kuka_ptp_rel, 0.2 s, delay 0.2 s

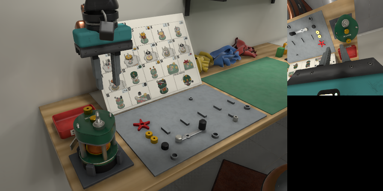R joints -19 18 72 0 90 64, 792 258 191, 0 0 -100, 70 72 0, 30. Camera 579 667 409, 26 -83 -49, -96 -29 -2

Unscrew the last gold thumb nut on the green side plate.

PTP_REL {A1 -0.27, A2 1.26, A3 -1.89, A4 -0.02, A5 0.62, A6 22.76}
